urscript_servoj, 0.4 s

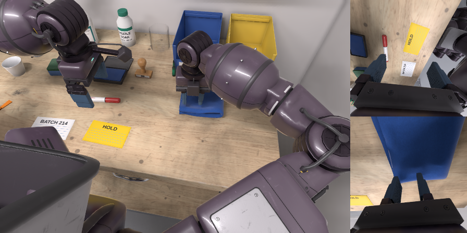R joints -32 131 96 108 106 -94 51, 687 -237 958, 0 0 -100, 12 -99 0, 36. L joints 156 54 -65 114 -61 104 13, 577 3 1070, 0 0 -100, -100 -6 0, 94. Torso joints 18. Camera 220 -285 1466, 60 13 -79, 19 -98 -3
servoj([-0.5511, 2.2904, 1.6803, 1.8921, 1.8579, -1.6478, 0.8894]) # right
rq_move(156) # right
servoj([2.7176, 0.9340, -1.1302, 1.9883, -1.0698, 1.8078, 0.2346]) # left
rq_move(0) # left
set_torso([0.018])

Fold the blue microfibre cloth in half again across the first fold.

servoj([-0.4439, 2.2635, 1.7789, 1.8680, 1.9647, -1.8240, 0.9057]) # right
rq_move(0) # right
